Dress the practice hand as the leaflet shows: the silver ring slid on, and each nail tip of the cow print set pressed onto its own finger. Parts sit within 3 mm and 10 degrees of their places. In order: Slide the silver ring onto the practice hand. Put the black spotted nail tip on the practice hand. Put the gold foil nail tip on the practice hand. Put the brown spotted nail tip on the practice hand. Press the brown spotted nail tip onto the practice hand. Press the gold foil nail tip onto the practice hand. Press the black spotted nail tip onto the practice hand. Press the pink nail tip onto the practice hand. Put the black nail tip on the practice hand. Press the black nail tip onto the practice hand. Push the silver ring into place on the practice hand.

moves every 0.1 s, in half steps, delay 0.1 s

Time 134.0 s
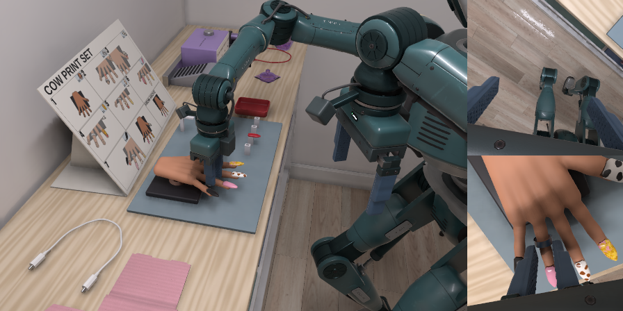C537 R490653429500600499546501589018e525587495 L545602367500600500481500598110e593570314

R500504500500500500496
hold
R500506500500500500496
hold
R500508500500500498497
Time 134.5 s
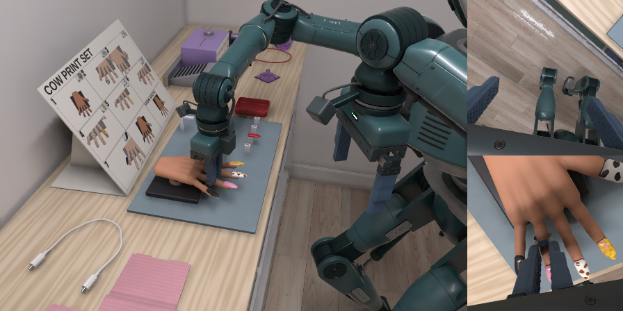C537 R490652430499600500546501589011e525586495 L545602367500600500481500598110e593570314

hold
R500510500500500500497
hold
hold
hold
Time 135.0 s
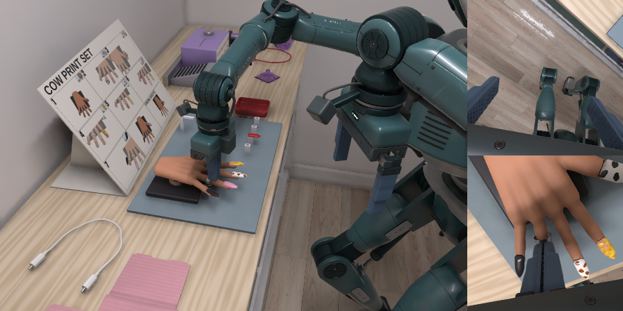C537 R490652430499600500546501589001e525586495 L545602367500600500481500598110e593570314

R498502500500500500500
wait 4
R500500500
R500498500
R500494500
hold
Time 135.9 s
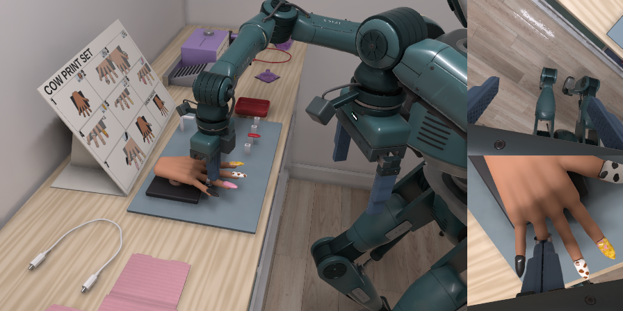C537 R490651430499600500546501589000e525586496 L544602367500600500481500598110e593570314

R500496500
hold
hold
hold
R500500500500500500525
hold
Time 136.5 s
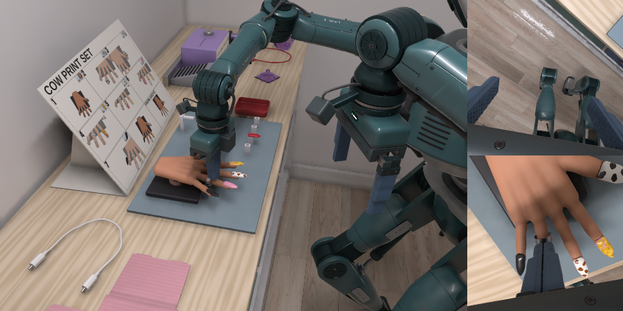C537 R490651430499600500546501589002e525586496 L544602367500600500481500598110e593570314

hold
hold
hold
hold
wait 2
R500502498502500498504
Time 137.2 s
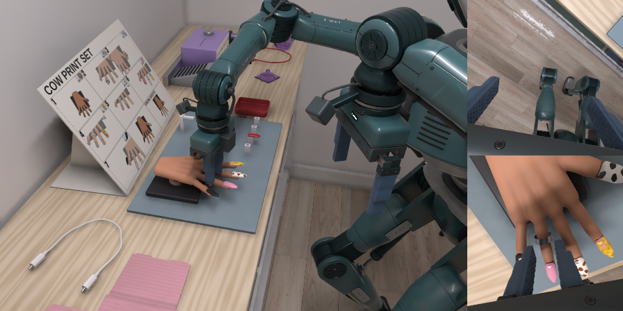C537 R490651430499600500546501589025e525586496 L544602367500600500481500598110e593570314

R500502498506500497500
R502502498509500496500
R502502500509500496500
hold
R500500500
